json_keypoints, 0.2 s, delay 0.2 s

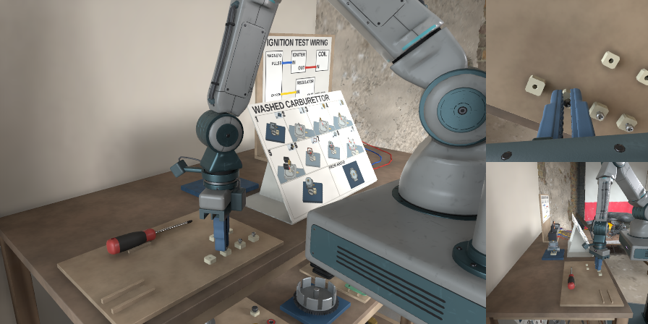R 343 265 34, 0 0 -100, 62 -78 0, 8. Base. Camera -223 633 407, 77 -57 -30, -60 -80 0
{"arm": {"points": [343.5, 265.2, 153.6, 334.8, 275.4, 33.5, 352.0, 253.9, 33.6]}, "base": [0.0, 0.0, 0.000]}

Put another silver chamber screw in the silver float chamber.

{"arm": {"points": [343.7, 265.1, 159.6, 337.4, 272.3, 39.6, 349.9, 256.7, 39.6]}, "base": [-0.1, 0.0, 0.000]}
